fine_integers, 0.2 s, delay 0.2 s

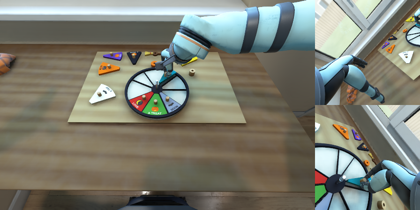R 611 -31 834, 0 0 -100, 95 32 0, 1, tips 13 30 104, 13 49 105, 6 38 54. L 454 365 1041, 0 0 -100, -100 0 0, 81, tips 13 10 103, 18 -89 104, 3 -90 105. Base. Head 0 35. Camera 268 1 1155, 54 0 -84, 0 -100 0
61126,-3124,83408,-18304,-25493,0,136,1327,2962,10388,1330,4948,10510,578,3767,5388,45353,36456,104084,22205,-22185,-1,8060,1272,1037,10330,1780,-8907,10425,345,-8956,10524,0,0,0,14,6193

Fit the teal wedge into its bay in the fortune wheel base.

61029,-3225,83243,-18194,-25566,21,0,1367,3449,10297,1411,4398,10346,575,3712,5443,45356,36453,104083,22200,-22180,7,8060,1271,1037,10330,1780,-8907,10425,345,-8956,10524,2,1,2,18,6199
